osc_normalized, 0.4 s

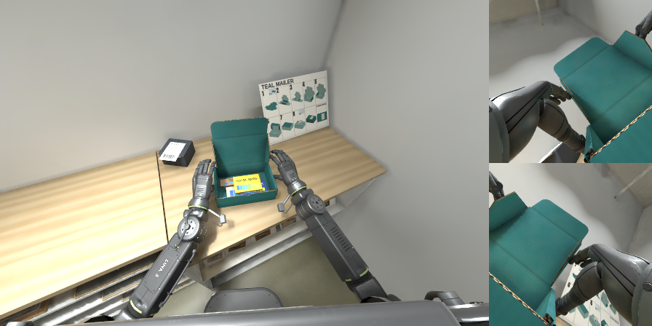R 539 -135 971, 82 33 -47, 44 17 88, 81, tips 13 -10 103, 17 79 106, 3 89 105, -11 90 102, -23 88 86. L 504 93 972, 88 -12 -47, -46 6 -88, 81, tips 12 11 103, 17 -83 106, 3 -89 105, -11 -90 102, -24 -88 86. Base. Head -3 48. Camera 130 -4 1445, 67 -3 -74, -5 -100 0

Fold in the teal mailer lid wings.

[0.029, 0.015, 0.000, -0.012, 0.003, -0.018, -0.94, 0.004, 0.011, 0.001, 0.006, 0.013, -0.003, 0.000, 0.000, 0.000, 0.000, 0.000, 0.000, 0.000, 0.000, 0.000, 0.054, 0.017, -0.002, -0.002, -0.001, -0.030, -1.00, 0.000, 0.000, 0.000, 0.000, 0.000, 0.000, 0.000, 0.000, 0.000, 0.000, 0.000, 0.000, 0.000, 0.000, 0.000, 0.000, 0.000, 0.000, 0.000, 0.000]
